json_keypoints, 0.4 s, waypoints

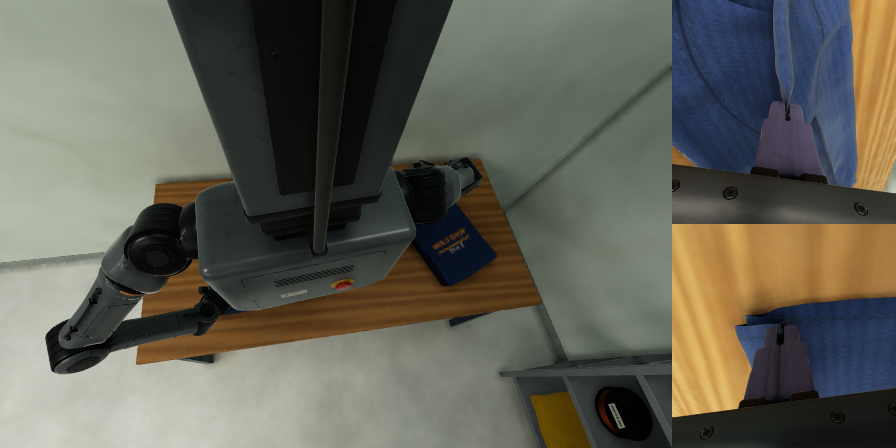R 251 -279 51, 37 1 -93, -93 -2 -37, 4. L 139 213 96, 50 -26 -83, 71 -43 56, 2. Base. Camera -240 43 1271, 41 -17 -89, -24 -97 8
{"right": {"points": [206.7, -279.5, 162.4, 262.2, -278.5, 55.3, 240.2, -278.9, 46.5]}, "left": {"points": [78.9, 244.2, 195.4, 146.8, 208.3, 102.5, 130.9, 217.8, 89.9]}, "base": [0.0, 0.0, 0.000]}

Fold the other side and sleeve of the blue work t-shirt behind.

{"right": {"points": [193.8, -280.8, 149.1, 252.9, -279.2, 44.1, 234.7, -279.5, 35.8]}, "left": {"points": [67.6, 246.2, 161.0, 137.8, 208.3, 70.8, 124.2, 217.0, 58.8]}, "base": [0.0, 0.2, 0.000]}
